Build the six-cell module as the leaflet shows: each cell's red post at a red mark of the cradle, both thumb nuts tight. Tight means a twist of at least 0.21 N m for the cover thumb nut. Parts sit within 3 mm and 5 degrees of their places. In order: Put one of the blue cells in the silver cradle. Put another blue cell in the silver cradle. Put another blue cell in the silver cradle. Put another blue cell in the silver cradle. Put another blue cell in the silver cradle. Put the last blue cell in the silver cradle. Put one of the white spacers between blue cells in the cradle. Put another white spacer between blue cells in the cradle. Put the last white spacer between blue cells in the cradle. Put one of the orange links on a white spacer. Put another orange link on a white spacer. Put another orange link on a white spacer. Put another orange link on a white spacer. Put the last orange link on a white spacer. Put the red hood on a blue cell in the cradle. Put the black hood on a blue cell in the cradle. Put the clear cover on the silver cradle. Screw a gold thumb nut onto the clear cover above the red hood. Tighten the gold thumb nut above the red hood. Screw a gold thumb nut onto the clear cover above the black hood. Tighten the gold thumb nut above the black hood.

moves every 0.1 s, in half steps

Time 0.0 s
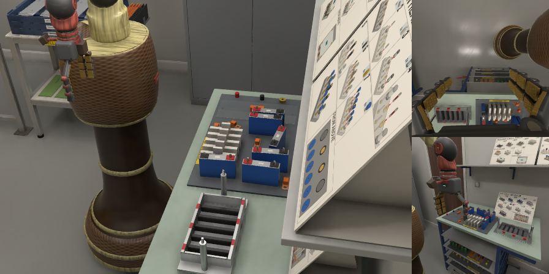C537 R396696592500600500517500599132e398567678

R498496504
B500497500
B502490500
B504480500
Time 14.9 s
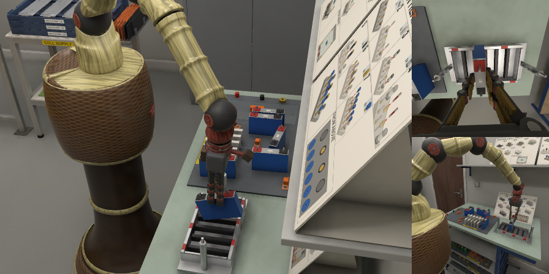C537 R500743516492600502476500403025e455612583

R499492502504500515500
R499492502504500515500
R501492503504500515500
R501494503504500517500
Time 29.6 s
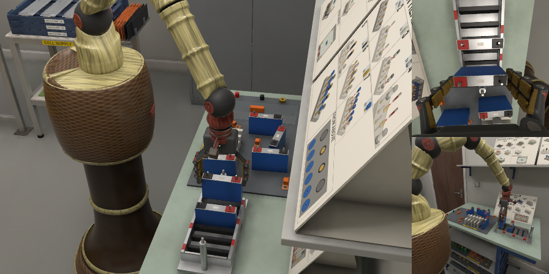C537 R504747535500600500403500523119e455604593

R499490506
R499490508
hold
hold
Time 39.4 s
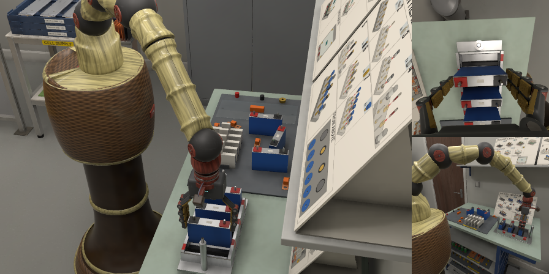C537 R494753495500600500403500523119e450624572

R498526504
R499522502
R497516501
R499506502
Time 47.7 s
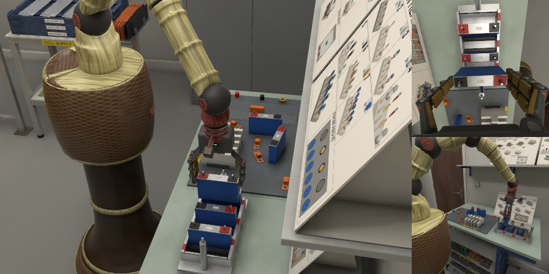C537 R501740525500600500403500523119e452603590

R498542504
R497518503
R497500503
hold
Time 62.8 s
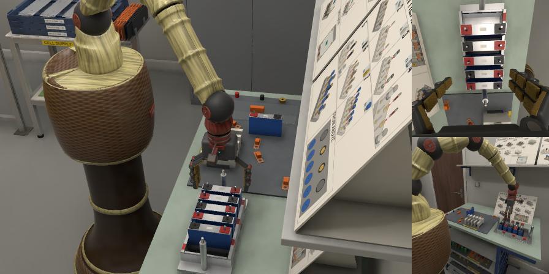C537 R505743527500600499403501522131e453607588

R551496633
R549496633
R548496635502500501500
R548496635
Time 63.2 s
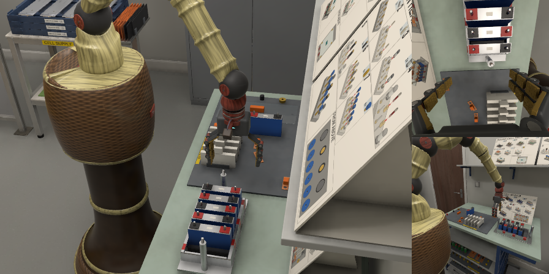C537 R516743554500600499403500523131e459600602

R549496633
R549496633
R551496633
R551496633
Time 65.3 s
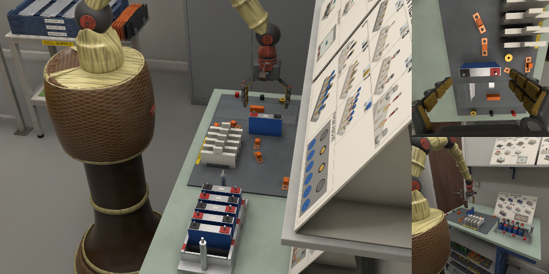C537 R547746633500600499403500523131e478598645

hold
R498498495
hold
hold
hold
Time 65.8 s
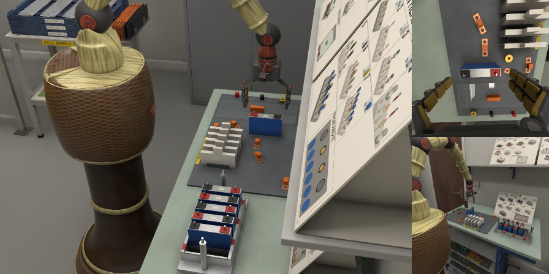C537 R547747633500600499403500523131e478598645

R497506497
R497520497
R497542497
R498554499
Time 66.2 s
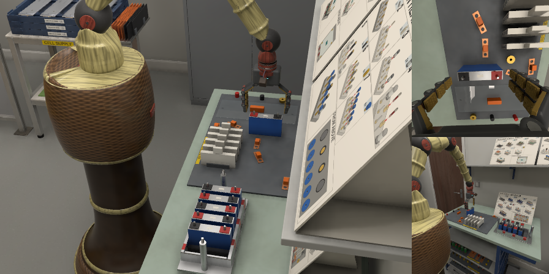C537 R547753632500600499403500523131e480602645

R496548498
R496530498
R496510498
hold
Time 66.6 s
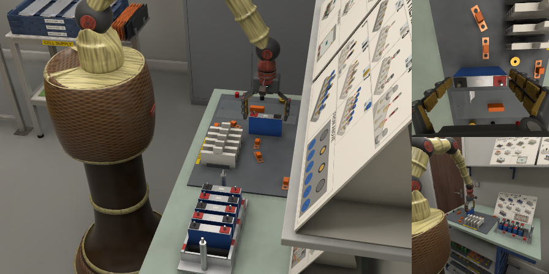C537 R547759632500600499403500523131e483607644

hold
R498496499500500500478
hold
hold
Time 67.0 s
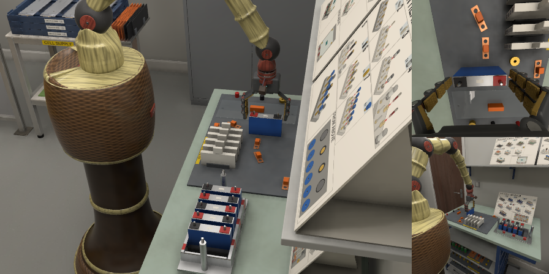C537 R547759633500600499403500523131e483607644

hold
hold
hold
R496498498
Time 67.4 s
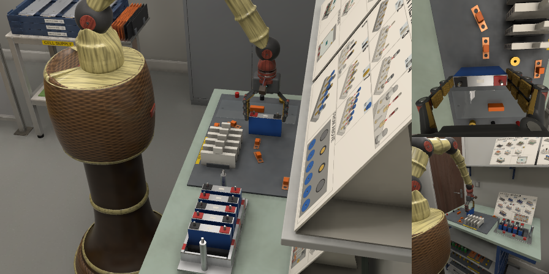C537 R547759633500600499403500523120e483606644

hold
hold
hold
R497486497
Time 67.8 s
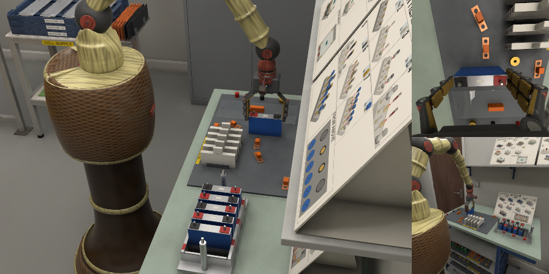C537 R547759633500600499403500523119e483606644

R496468494
R493430477
R483398458
R474378434
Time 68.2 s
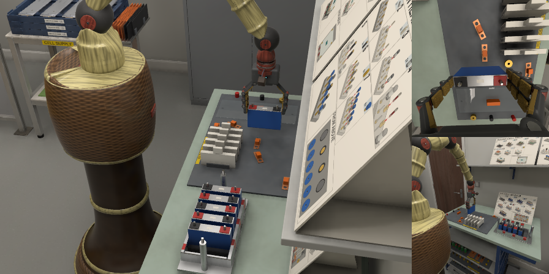C537 R545745627500600499403501523119e477599643

R465380415
R463394399
R460414391
R458444381
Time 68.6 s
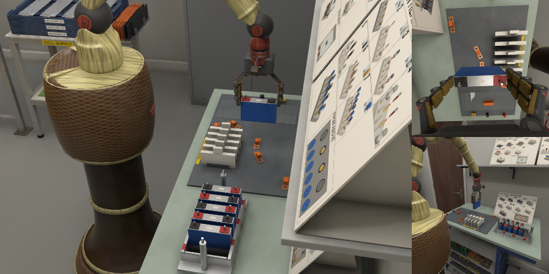C537 R537726606501600500403501523119e465587635

R452470374
R450486369
R449490367
R448492368
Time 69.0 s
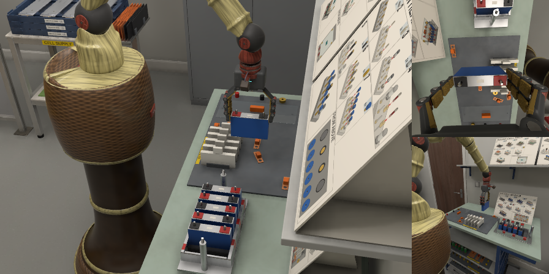C537 R527724579500600500403500523119e459586623

R448492368
R448494370
R450494369
R449494371
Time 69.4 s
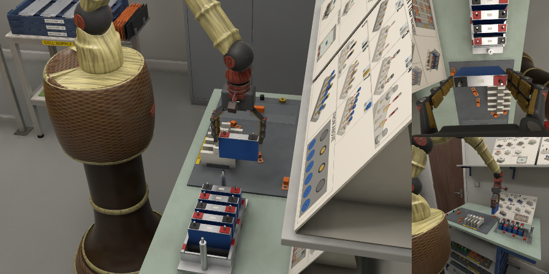C537 R517724552500600500403500523119e455590610

R448494368
R448494368
R448492368
R449492371
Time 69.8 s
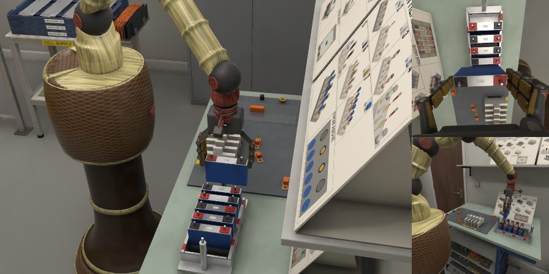C537 R507724525500600500403500523119e452596596

R449492371
R449494371
R449498371498500499500
R453512382
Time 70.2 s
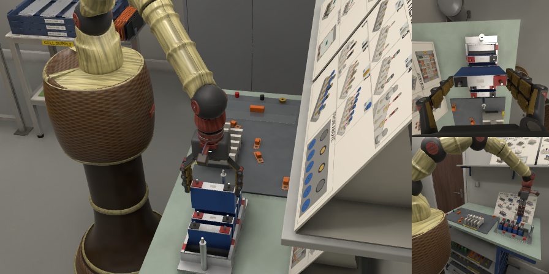C537 R497725498500600501403500522119e448607581

R459530399
R472554433
R485572465
R495576491
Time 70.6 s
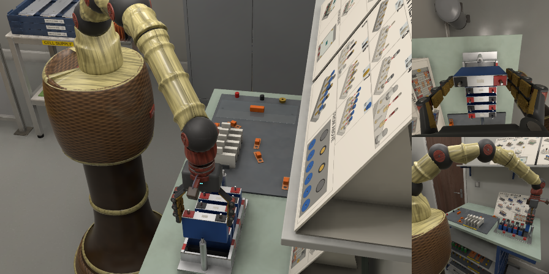C537 R492738485500600500403500523119e446622570

R499564502
R500540504
R498518504
R497502501
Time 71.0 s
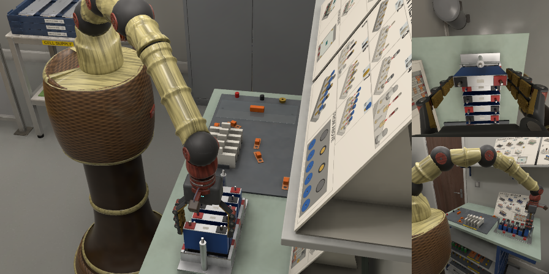C537 R492747485500600500403500523119e447628568

hold
hold
hold
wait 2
R499492508
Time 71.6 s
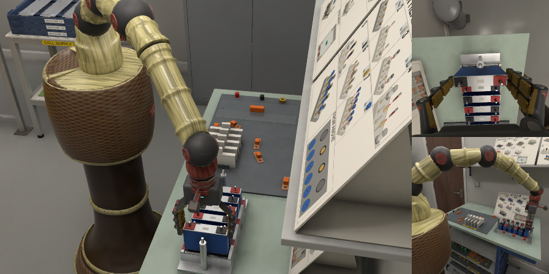C537 R492747485500600500403500523119e448628568

hold
R499490508
hold
R498492504
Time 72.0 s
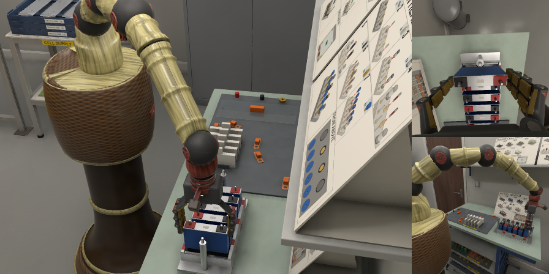C537 R492747486500600500403500523119e448627569

hold
R499496502
R499498502
R498506504
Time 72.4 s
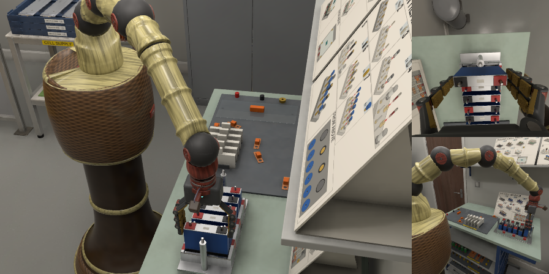C537 R492748486500600500403500523119e448628568

R498514504
R497522503
R497526501
R499526502
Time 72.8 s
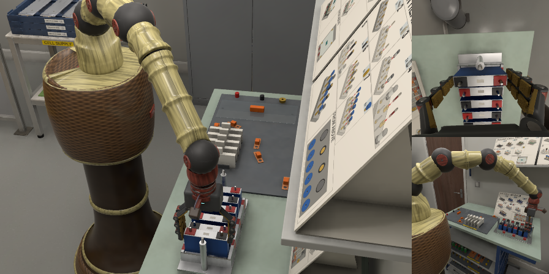C537 R492754486500600500403500523119e448632567

R498526504
R498518504
R498512504
R499502502
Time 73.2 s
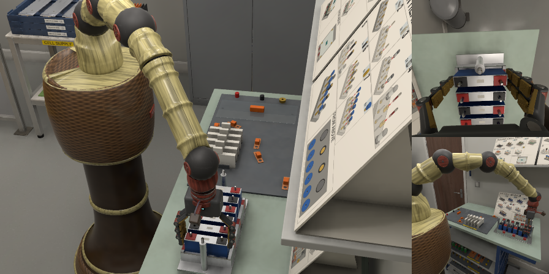C537 R492758486500600500403500523119e449635566

hold
hold
R499504502500500500513
hold
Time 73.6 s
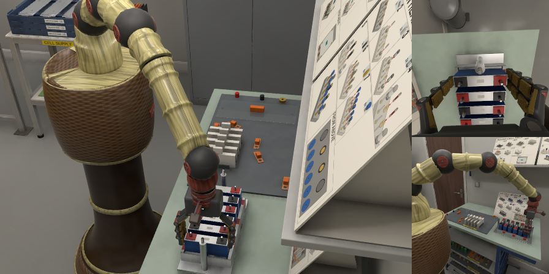C537 R492758486500600500403500523119e449636566

hold
hold
hold
hold
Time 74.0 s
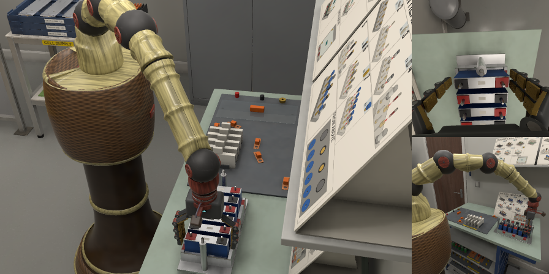C537 R492759485500600500403500523132e449637566

hold
hold
hold
hold
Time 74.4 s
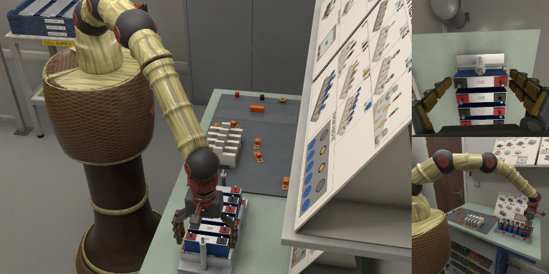C537 R492759485500600500403500523132e449636566

R498496504
R498494504
R498482504
R498466505500500500460
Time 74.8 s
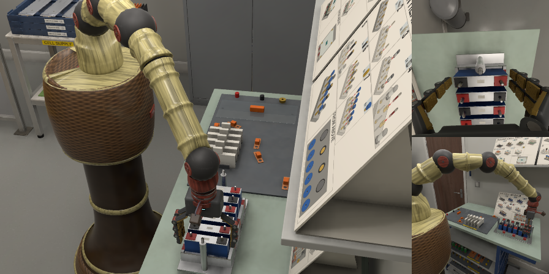C537 R492758486500600500403500523132e449636566

R500428515500504500460
R502400531500510500460
R508394562500520500500
R510414598502530501500
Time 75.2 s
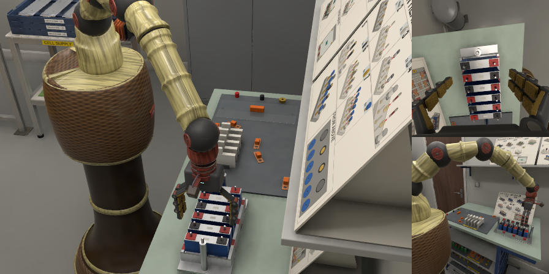C537 R493740494500600499405501533127e447620573

R514450624502538501460
R517476636502542501460
R516496642504544502460
R515496640502546501460
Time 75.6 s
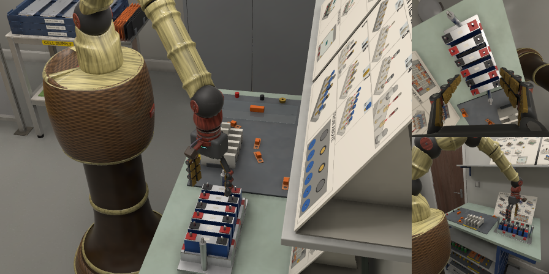C537 R497736522500600499420501559092e448603588

R515498640502546501460
R515496642502546501460
R516496642503546499460
R516496642503544499460
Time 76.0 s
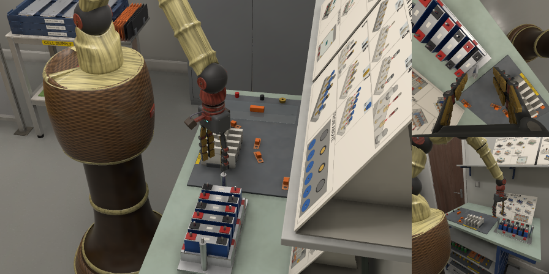C537 R501735550501600498443502582061e450592603

R515498640502544501460
R515498640502546501466
R517496641503546499500
R516496642503546499500
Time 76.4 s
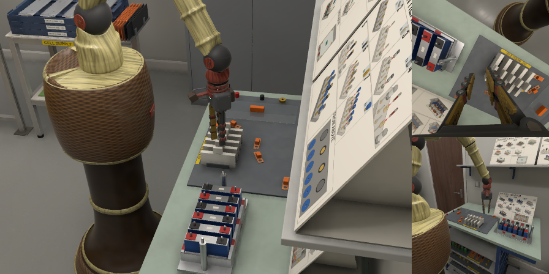C537 R505735579500600498473502596025e451586618

R517496641503546499500
R515498640502546501500
R515498640503544499500
R515498635503544499500
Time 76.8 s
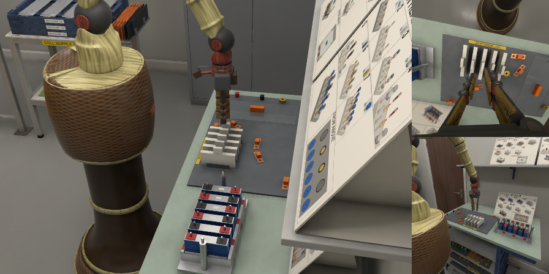C537 R508735607500600498504502600022e452582632

R513502615503538499500
R509512589504528500500
R505530553504518500500
R501542522
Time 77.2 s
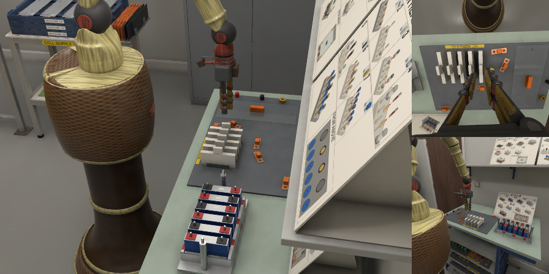C537 R510740623500600499523501597022e455582641

R500538504
R498524499
R496510498
hold
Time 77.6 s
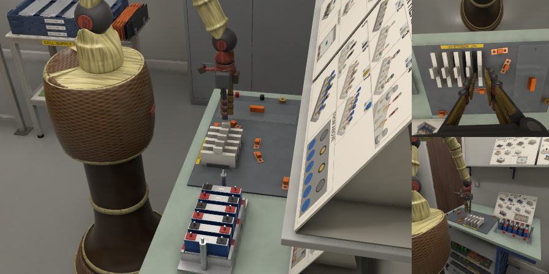C537 R510745623500600500523500597022e459586640

hold
hold
hold
hold
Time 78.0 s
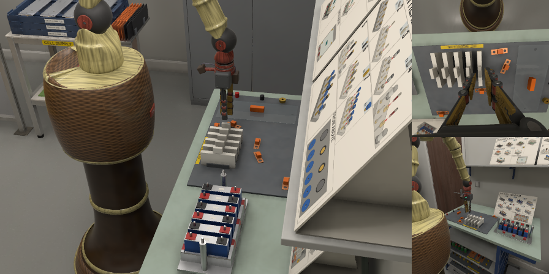C537 R510745623500600500523500597022e459586640

R498498499
R497498497
R497498497
hold
hold
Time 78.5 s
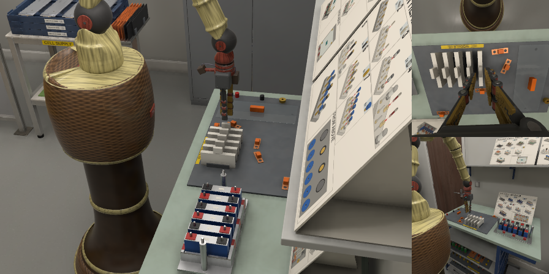C537 R510745623500600500523500597022e459586639

R498504499
R497516501
R496534500
R498544499
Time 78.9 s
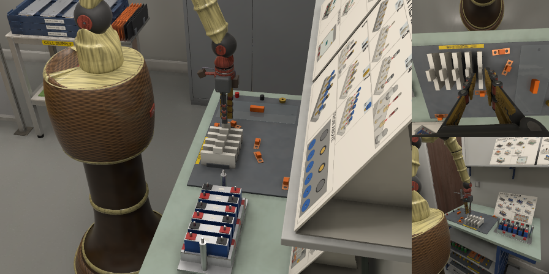C537 R510750623500600500523500597022e461589639

R498538499
R498524499
R496508500
R496500500
